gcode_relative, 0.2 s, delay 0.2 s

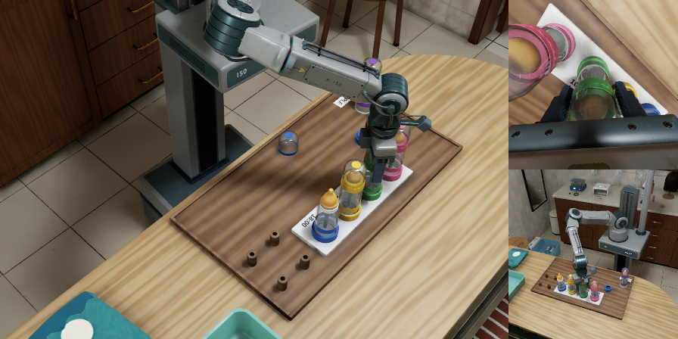R 609 -32 117, 0 0 -100, 79 -61 0, 62. Base. Camera 1181 -906 1260, -49 43 -76, 65 76 1

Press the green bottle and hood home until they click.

G91 G1 X0.0 Y0.0 Z0.0 A0.0 B0.0 C0.0 S40.5
